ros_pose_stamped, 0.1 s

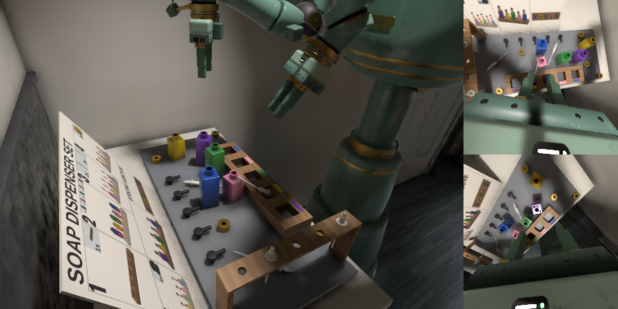R 406 -276 306, -1 0 -100, -59 -81 0, 58. L 336 -46 274, 50 -19 -85, -34 -94 1, 26. Base. Camera 687 368 493, -42 -73 -54, -88 48 4
right_pose: {position: {x: 0.4055, y: -0.2759, z: 0.3065}, orientation: {x: -0.952, y: 0.307, z: 0.003, w: 0.000}}
right_gripper: {position: 0.0584}
left_pose: {position: {x: 0.3356, y: -0.0460, z: 0.2735}, orientation: {x: 0.947, y: -0.162, z: 0.272, w: 0.052}}
left_gripper: {position: 0.0264}
base: {forward: 0.0000, left: 0.0000, turn_left: 0.000}

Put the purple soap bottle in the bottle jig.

right_pose: {position: {x: 0.4086, y: -0.2719, z: 0.3063}, orientation: {x: -0.949, y: 0.314, z: 0.001, w: 0.001}}
left_pose: {position: {x: 0.3349, y: -0.0436, z: 0.2731}, orientation: {x: 0.948, y: -0.160, z: 0.272, w: 0.051}}
base: {forward: 0.0001, left: 0.0002, turn_left: 0.000}
